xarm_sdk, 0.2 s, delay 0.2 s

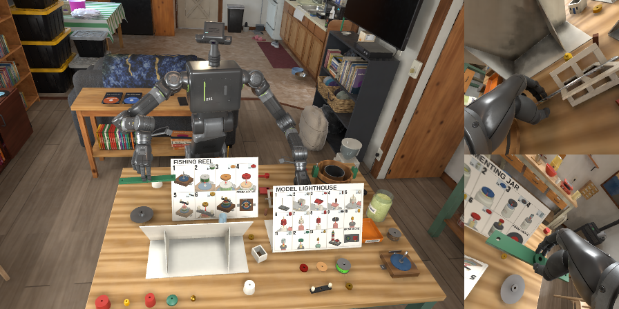R 499 -396 290, 5 -2 -100, 98 -20 5, 20, tips 15 27 124, 24 61 125, 6 64 125, -10 43 56, -22 42 51. L 490 346 39, 0 -3 -100, -100 5 0, 21, tips 15 -29 125, 24 -65 126, 6 -65 125, -10 -40 66, -22 -39 60. Base. Camera 1568 -361 1161, -78 24 -58, 25 97 6
right.set_servo_cartesian([499.1, -395.9, 290.3, 177.0, 0.4, 78.5])
right.set_gripper_position(180)
right.move_thumb(15.0, 27.1, 123.8)
right.move_index(23.6, 61.0, 125.3)
right.move_middle(6.2, 63.8, 125.2)
right.move_ring(-10.0, 43.3, 55.5)
right.move_little(-21.9, 41.9, 50.5)
left.set_servo_cartesian([490.2, 346.5, 39.0, -179.9, -1.7, -92.8])
left.set_gripper_position(188)
left.move_thumb(15.0, -28.7, 124.6)
left.move_index(23.7, -64.9, 125.6)
left.move_middle(6.1, -64.9, 125.2)
left.move_ring(-9.9, -40.1, 66.1)
left.move_little(-21.5, -38.9, 59.6)
base.move(0.0, 0.0, 0.0)

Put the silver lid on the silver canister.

right.set_servo_cartesian([499.1, -395.9, 290.8, 177.0, 0.4, 78.5])
right.set_gripper_position(51)
right.move_thumb(16.5, 44.8, 118.3)
right.move_index(22.7, 52.5, 122.6)
right.move_middle(5.7, 55.4, 122.0)
right.move_ring(-10.3, 42.7, 55.6)
right.move_little(-21.5, 41.9, 50.5)
left.set_servo_cartesian([460.3, 344.9, 39.9, -180.1, -10.2, -81.5])
left.move_thumb(15.2, -29.2, 124.8)
left.move_index(23.7, -64.9, 126.0)
left.move_middle(6.3, -64.7, 125.7)
left.move_ring(-10.0, -40.2, 66.4)
left.move_little(-21.2, -38.8, 60.1)
base.move(0.0, 0.1, 0.0)
